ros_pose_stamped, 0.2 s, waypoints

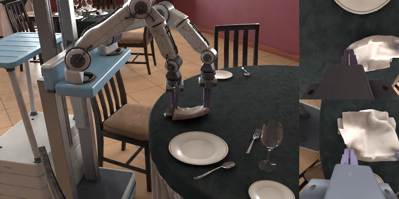R 652 21 102, -2 20 -98, 97 24 3, 3. L 801 61 103, -1 -7 -100, -97 -24 2, 3. Camera 914 -1396 839, -24 87 -44, 97 25 -4
right_pose: {position: {x: 0.6522, y: 0.0211, z: 0.1022}, orientation: {x: -0.613, y: -0.784, z: -0.074, w: 0.072}}
right_gripper: {position: 0.0026}
left_pose: {position: {x: 0.8009, y: 0.0610, z: 0.1030}, orientation: {x: 0.786, y: -0.617, z: 0.019, w: 0.029}}
left_gripper: {position: 0.0028}

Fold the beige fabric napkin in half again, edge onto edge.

right_pose: {position: {x: 0.6366, y: 0.0794, z: 0.1792}, orientation: {x: -0.610, y: -0.776, z: -0.099, w: 0.125}}
right_gripper: {position: 0.0000}
left_pose: {position: {x: 0.7867, y: 0.1234, z: 0.1805}, orientation: {x: 0.785, y: -0.617, z: 0.051, w: 0.038}}
left_gripper: {position: 0.0055}
